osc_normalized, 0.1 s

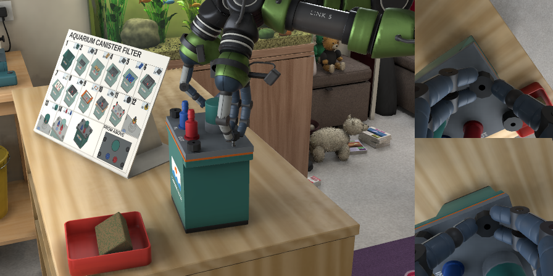R 670 -106 217, -12 -2 -99, -99 9 12, 13, tips 0 -14 143, 12 15 145, -12 16 145. L 637 68 219, 1 -1 -100, 46 89 0, 13, tips 0 16 144, 12 -14 145, -12 -14 145. Base. Camera 736 1124 672, -5 -91 -40, -100 6 -2

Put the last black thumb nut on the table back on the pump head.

[0.000, 0.000, 0.000, 0.000, 0.000, 0.000, 1.00, 0.000, 0.000, 0.000, 0.000, 0.000, 0.000, 0.000, 0.000, 0.000, -0.001, -0.001, -0.004, 0.000, 0.000, 0.000, 1.00, 0.000, 0.000, 0.000, 0.000, 0.000, 0.000, 0.000, 0.000, 0.000, 0.000, 0.000, 0.000]
